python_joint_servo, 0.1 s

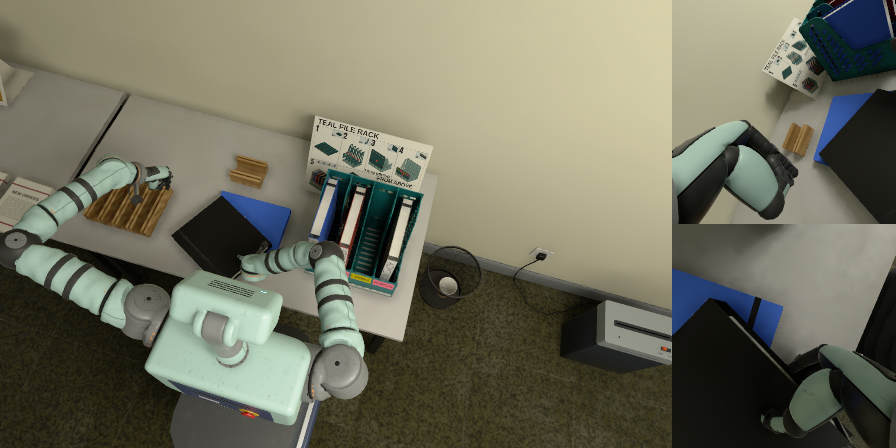R joints 90 -2 -116 80 -133 39 54, 368 184 54, 42 77 -48, -23 -43 -87, 32, tips 13 18 104, 17 62 104, 3 62 105. L joints 70 107 -76 108 128 -46 -10, 441 417 314, 0 0 -100, -86 50 0, 0, tips 17 -37 68, 15 -40 104, 6 -37 62. Torso joints 299. Base. Camera -100 -206 1523, 43 8 -90, 28 -96 5
right.servo_j([1.571, -0.038, -2.019, 1.389, -2.321, 0.682, 0.944])
right.gripper.move(0.032)
right.move_thumb(0.013, 0.018, 0.104)
right.move_index(0.017, 0.062, 0.104)
right.move_middle(0.003, 0.062, 0.105)
left.servo_j([1.217, 1.864, -1.330, 1.886, 2.240, -0.799, -0.166])
left.gripper.move(0.000)
left.move_thumb(0.017, -0.037, 0.068)
left.move_index(0.015, -0.040, 0.104)
left.move_middle(0.006, -0.037, 0.062)
torso.move(0.299)
base.move(0.000, 0.000, 0.000)

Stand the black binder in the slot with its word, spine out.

right.servo_j([1.578, -0.041, -2.022, 1.388, -2.297, 0.686, 0.929])
right.gripper.move(0.017)
right.move_thumb(0.016, 0.048, 0.093)
right.move_index(0.017, 0.044, 0.100)
right.move_middle(0.003, 0.053, 0.102)
left.move_index(0.014, -0.041, 0.105)
